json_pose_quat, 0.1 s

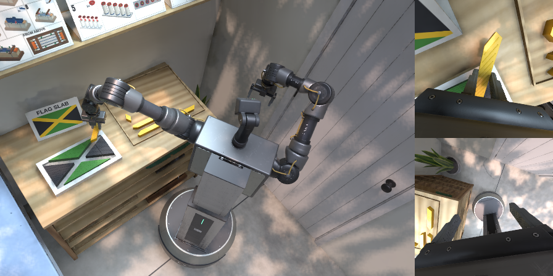R 456 -25 274, 0 0 -100, 0 -100 0, 110. L 1 712 93, 0 0 -100, 34 -94 0, 25. Base. Camera -751 62 1574, 54 5 -84, 35 -92 17
{"right": {"position": [0.456, -0.025, 0.274], "rotation": [0.000, 1.000, 0.000, 0.000], "gripper": 0.110}, "left": {"position": [0.001, 0.712, 0.093], "rotation": [0.002, 0.985, 0.174, 0.002], "gripper": 0.025}, "base": [0.000, 0.000, 0.000]}

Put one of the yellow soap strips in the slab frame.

{"right": {"position": [0.456, -0.026, 0.274]}, "left": {"position": [-0.040, 0.709, 0.092], "rotation": [-0.002, 0.996, 0.088, 0.000], "gripper": 0.021}}
